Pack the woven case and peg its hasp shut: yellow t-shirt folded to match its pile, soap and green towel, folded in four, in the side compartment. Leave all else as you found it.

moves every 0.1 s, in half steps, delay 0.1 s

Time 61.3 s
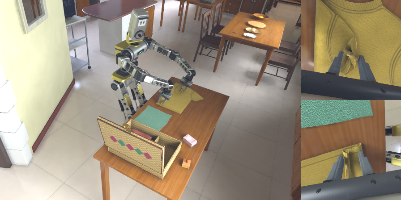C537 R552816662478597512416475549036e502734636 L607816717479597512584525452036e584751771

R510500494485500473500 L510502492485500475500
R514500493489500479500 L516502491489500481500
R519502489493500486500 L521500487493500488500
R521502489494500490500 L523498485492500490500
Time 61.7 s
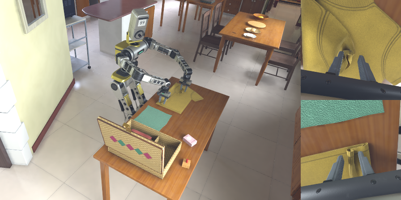C537 R555816661495600503414494550036e498731633 L610816715495600503587506450036e586751779

R519502489494500490500 L523500485494500490500
R518502491494500490500 L523500485494500490500
R519502489494500490500 L523502485494500490500
R521500489494500490500 L523502485494500490500
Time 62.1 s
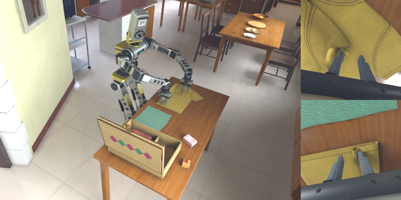C537 R559816658503600499414503550036e498731633 L615816711503600498587497450036e586751778

R521500489492500490500 L521502485494500490500
R521500489492500490500e506490504 L521502485493500488500
R519500489494500490500 L521502487494500490500
L514502493496500494500
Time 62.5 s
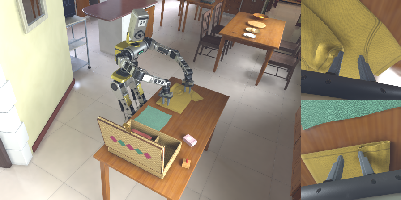C537 R564817656511599493414512550036e499730633 L620817708511599494586488451036e586751777

R502500496
hold
hold
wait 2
R498474502502500502500 L498476504502500504500
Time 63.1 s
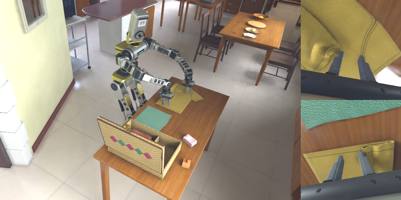C537 R564817655512599493414514550036e499730633 L621817707512599492586486451036e586751777

R496450502504500506500 L498452506504500506500
R496440502504500508500 L498440504504500508500
R498444504504500508500 L494442504506500508500
R496438504504500508500 L492434504506500506500
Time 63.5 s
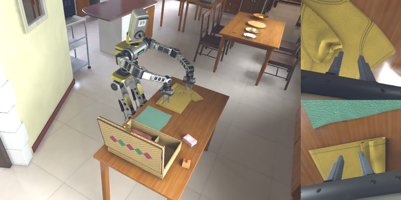C537 R564806655508600495414509550036e497726633 L620807708508600495586491450036e587748777

R496430504504500506500 L492426506504500506500
R494426504504500506500 L492424508502500506500
R494426502504500506500 L492424508504500506500
R494426502504500506500 L492426508504500506500
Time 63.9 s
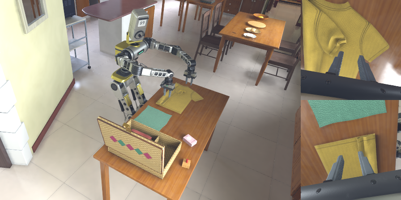C537 R563791656503600498413504550036e496719633 L618791710503600498587496450036e588741777

R494430502 L490430506504500504500
R496456502502500504500 L494458504502500502500
L498486500
R502500500
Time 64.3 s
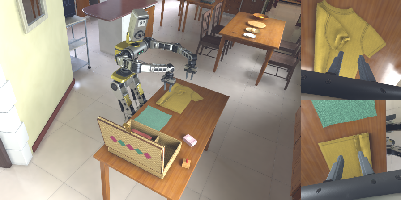C537 R561779657500600500413501550036e494714633 L617779711501600499587499450036e588734777

hold
B501500500
B509500500
B523500500
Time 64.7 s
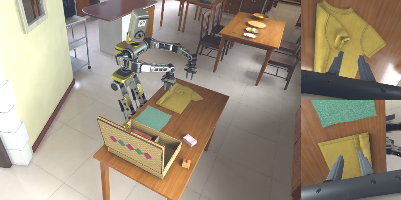C537 R562779657500600500413500550036e494714633 L617779711501600500587499450036e588734777

R504504498500500500500 B538500500
R504504498 B549500500
L502502500 B555500500
B554500500
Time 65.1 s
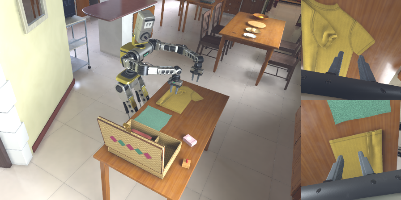C537 R577779648500600500413500550036e507714626 L632780702501600499587499450036e601734769

B547500500
B536500500
B520500500
hold
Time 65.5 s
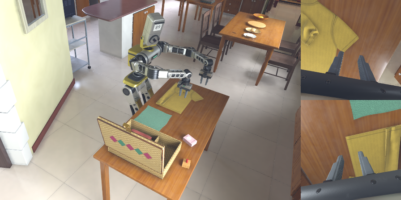C537 R594780638500600500414500550036e525714616 L649780692500600500587500450036e619734759

hold
hold
hold
hold
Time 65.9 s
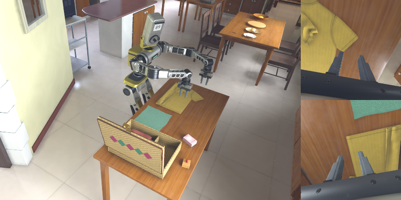C537 R593779638500600500413500550036e526714615 L649779693501600500587499450036e620734758

hold
R498534498500500500503 L496536502500512500503
R498568496 L494574502500524502500
R498586496500500500496 L494590500502530502500
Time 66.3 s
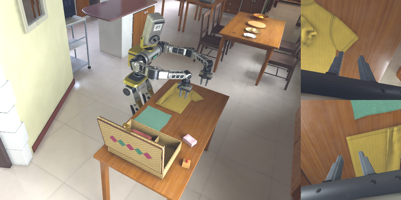C537 R593784638500600500413500550039e526715615 L648785693500600500584499445036e620735759

R500586496 L494584498500530500500
R498588496 L492584498500528500503
R498586498 L494586500500528500496
R498586498 L494586500500530500500
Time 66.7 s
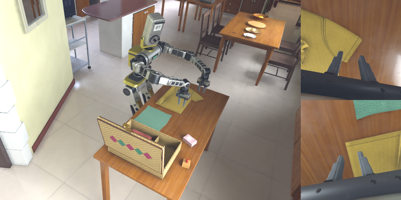C537 R593803637500600500413500550034e528724614 L647804692500600500569500428039e619744759

R498582496 L494580502500526500500
R498556498 L496554502498516498500
R500528498 L498528500
R500514500 L498514500500500500500
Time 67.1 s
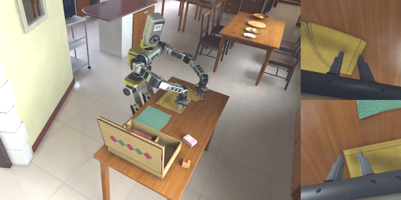C537 R593818637500600500413500550034e531733615 L646818693500600500557500418034e617751758

R500514500 L500514500
R500516500 L502514500
R500516500 L502512500
L500508500
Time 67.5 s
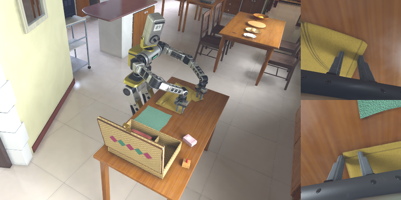C537 R593821637500600500413500550034e531734615 L646821693500600500557500418034e617753757

L500504500
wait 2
R500504502500500500497 L500504500500500500497
hold
R500504500500500500497 L500504500500500500497
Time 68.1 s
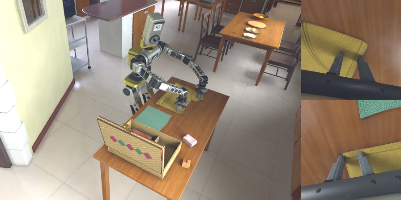C537 R593821637500600500413500550031e531735615 L646821692500600500557500418032e617753757

hold
R500504500502500500497 L500504500500500500497
hold
R500504500500500500497 L500504500500500502497
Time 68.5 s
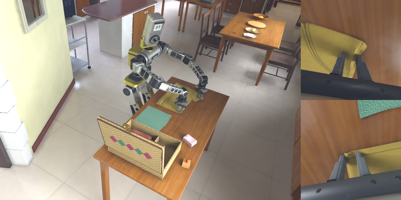C537 R593821637500600500413500550026e531735615 L646821692500600500557499418026e617753757

hold
R500504500500500500497 L500504502502500500497
hold
R502504500500500500497 L500504500500500500497
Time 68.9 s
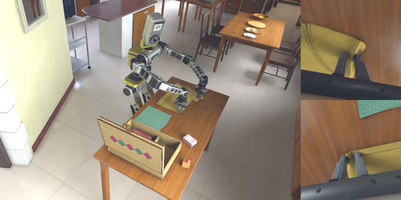C537 R592821637500600500414499550020e531735615 L646821692500600500557500418020e617753757

hold
R500504500500500500497 L500504502500500500497
hold
R500504498500500500497 L500506500500500500497
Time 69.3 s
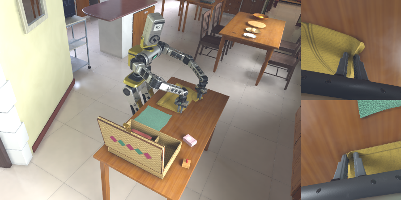C537 R593821637499600500414499550015e532735616 L646821692500600500557500418015e617753757

hold
R500504500500500500497 L500504500502500502497
hold
R500504498500500500497 L500504502500498500497
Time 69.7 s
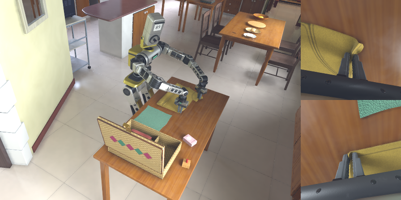C537 R593821637499600500414499550010e532735616 L646821692500600500557500418009e617753757

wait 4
L500506502
hold
hold
R500494500500500500497e500488500 L500496502502500500497
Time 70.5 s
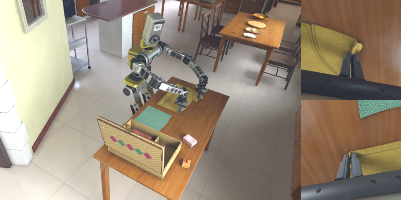C537 R593821637500600501414499550006e531735615 L646821692500600500557499418004e617753757

R500484500 L500484502
R502480502498500496500 L498470502498498498500
R498484502496500494500 L496462504496496496500
R496484502496500494497 L490458508496494494500
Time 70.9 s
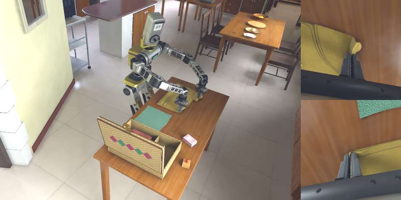C537 R593819637500600500413500550004e531733615 L646819693500600500557500418003e617751759

R496486502496500494500 L484460509496494494500
R494488504496500494500 L479462513496494494500
R492488506496500494500 L473462515496494494500
R490488506496500492500 L469466517496494494500
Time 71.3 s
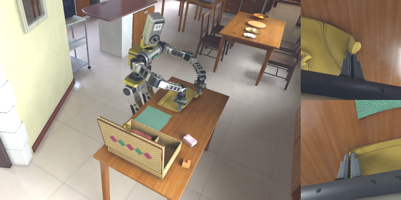C537 R592816638505600497414506550004e529730614 L643809695506600497561494421003e619748766

R488490505496500492500 L467468519494496494500
R488490507496500494500 L463470522494496494500
R488490507496500494500 L459472524496494494500
R486492509496500494500 L457478526496494494500
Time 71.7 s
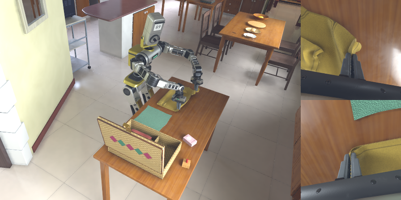C537 R589813639511599494414512550004e525728612 L635802699511599493563487424003e620745775

R484494509496500494500 L453482526496494496500
R484494509496500494500 L453488528496494496500
R484496509496500494500 L453492526496496494500
R484498507496500494500 L453498526496496494500
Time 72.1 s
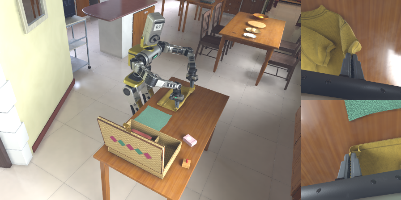C537 R586812641516598491415518549004e522727611 L625798705516598491566482427003e620745782

R484502507494500494500 L453502526496494496500
R486504507494500494500e486514493 L455508526494494496500
R486504509496500494500e482522491 L457514524494496494500e495508522
R486506507498500492500e480530491 L459520522496496494500e495506516
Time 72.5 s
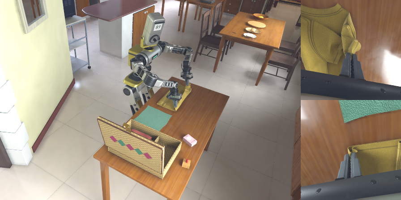C537 R583812643521597488416524548004e520728609 L615798711521597487568476430003e619746788

R488506505496500492500e478536491 L463522520496494494500e496502506
R490510508496500494500e476550493 L467528519494494496500e493518514
R492510506496500494500e476554495 L473530517494496496500
R492510504496500492500e476554499 L477534513494496494500
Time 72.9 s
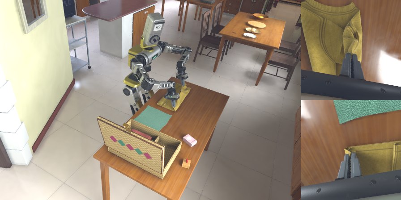C537 R580813644525596485417529548004e515736608 L607803715526595485569471434003e618748791

R494512502496500492500e476546499 L482536509494494494500
R498514502494500492500e484540501 L488538505496494494500
R500514502494500494500e490534504 L492534502496496494500
Re492522502 L496522500
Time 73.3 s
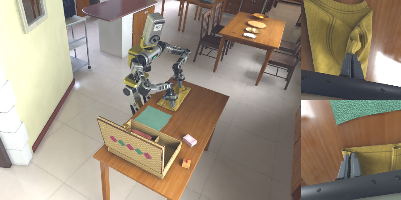C537 R579816645531593482419536547004e510746607 L603811718531593482570465438003e616754793

R498502498500500498500
hold
R500500500
hold
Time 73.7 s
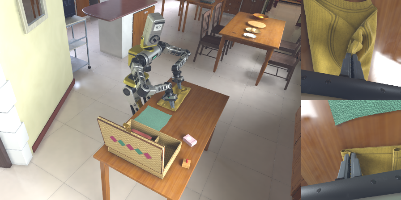C537 R578817645532593481420537546004e509749608 L602813718532593482570464439003e616755793

L500500500498500500500
hold
hold
R496500504 L500500500
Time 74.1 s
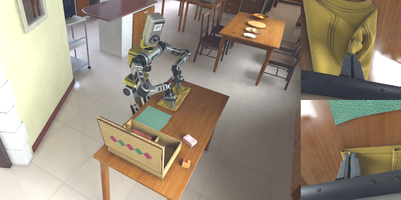C537 R578817645532593481420537546004e509749608 L603813718532593481570463439003e616755793

R488500507e492512502
R488502507e490514502
hold
R498500502
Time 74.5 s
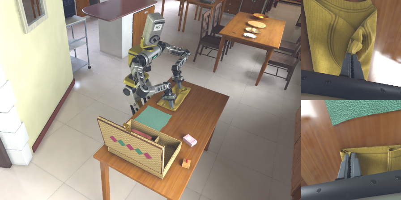C537 R577817646532593481420537546004e508750608 L603813718532593481570463439003e616755793

hold
hold
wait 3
R496498502500500500530 L498498502500498500531
R492494504 L494496504
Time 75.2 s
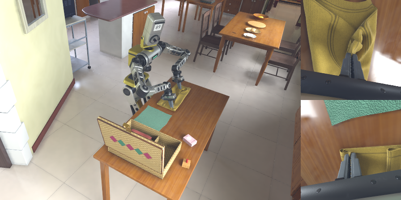C537 R576817646532593482420537546004e508750608 L603813718532593481570463439003e616755793

R492492504e494508502 L492494506500500500500
R494494504e494510502 L494496504e496510504
R496498504 L496498502e496512504
hold
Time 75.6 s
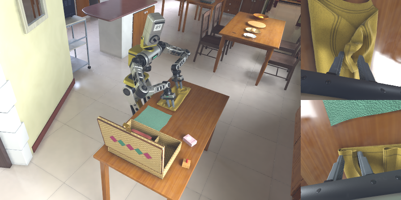C537 R575816647532593482420537546034e506751608 L601812719532593481570463439034e615756794

hold
hold
hold
R496500502506500510500 L496500504506500510500
R492502502511500521500 L492502508511500519500
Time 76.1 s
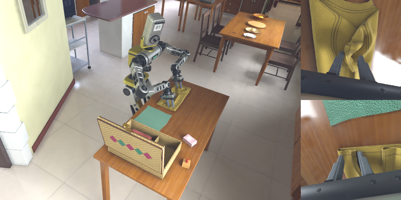C537 R574816648531593482419536547034e506752608 L601812719531593482571464439034e615757794

R492502504513500523500 L492502508513500523500
R492502506513500523500 L492502508513500523500
R494500506513500523500 L492502508513500523500
R492500506513500521500 L492504508513500523500
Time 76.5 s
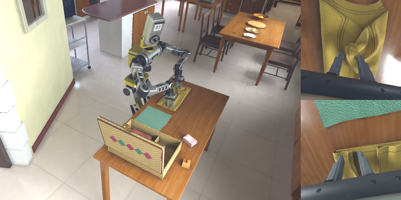C537 R573816648515598491415517549034e509750608 L599813721516598491575482436034e616755793

R488500505509500516500 L487504511509502518500
R486500507507500512500 L481502513507504512500
R486500507505500512500 L479502515508504510500
R486502507506500510500 L479504515506504510500
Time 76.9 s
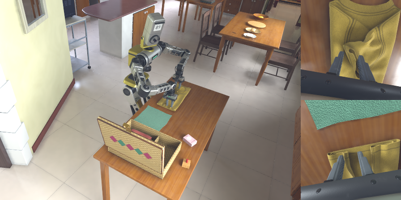C537 R570816650503600499414504550034e511750608 L596813723503600498575496434034e616755793

R486500509506500510500 L479504515506504510500
R484500509506500510500 L477502515506506510500
R486500507506500510500 L477502515506506510500
R486502507506500510500 L479502515506504510500
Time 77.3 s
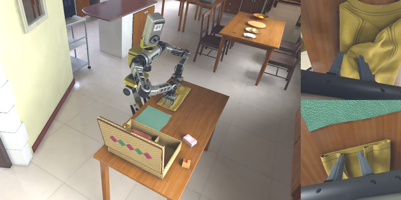C537 R567816652496600503414495550034e511750609 L591814726495600502573505431034e615755794

R486500507506500510500 L479502515506504510500
R488500507506500510500 L479502515506504510500
R492500506
R498500502502500502500 L496500504
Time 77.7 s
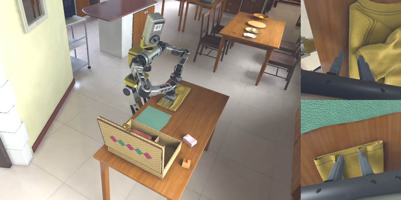C537 R564816653489599507414487550034e512751609 L587814729489599506570512430034e615756794

hold
R500500500
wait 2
R500482500498494498510 L506482494498508498510e506486496
R498462500498486494500 L510462490496514496500e510474492
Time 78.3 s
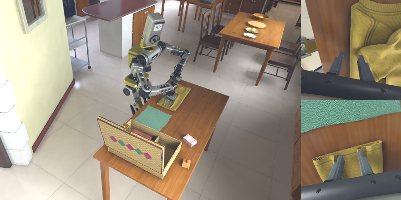C537 R564816653488599507414486550034e512751609 L586814730488599507570513430034e615756795

R498452500498484492500 L511452488496516496500
R500456500498482494500 L511456486496518496500
R500472502498476494500 L517462479496522498500
R496486504498470492500 L521468473496526498500
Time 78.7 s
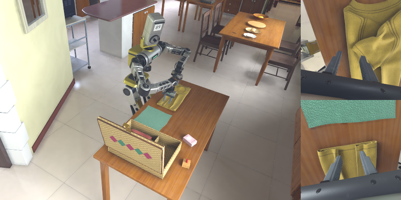C537 R564807653492600505409491539044e511747608 L589805727492600505562509422044e617751793

R494492504498466492500 L523472473496528500500
R496492504496466492500e494490496 L525474473496528500500
R496492504496466494500e496488496 L525474473498528500500
R496494504496466494500e498490498 L523472471498528498500
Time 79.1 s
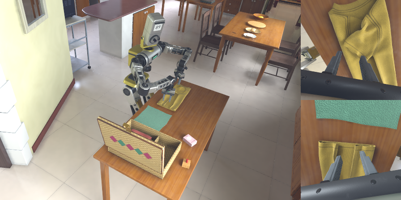C537 R563804654497600502401497516044e509745607 L594799721493600504544506411044e619748788

R496494504496466494500 L523470469496528498500
R496494506496466494500 L525470471496528498500
R496494504496466494500 L523472473498528500500
R496494502494464494500 L523474471498528500500
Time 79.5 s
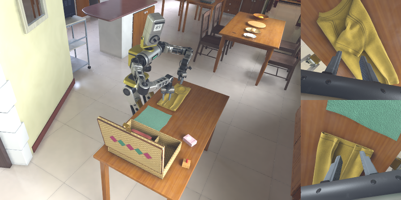C537 R562803655502600498400502490044e509743607 L599793715495600503524504403044e620745783

R496494504494464494500 L523474471498528498500
R496494504494466494500 L523474473498528498500
R496494504494466494500 L523472473498528498500
R496494504492466496500 L523472473498528498500
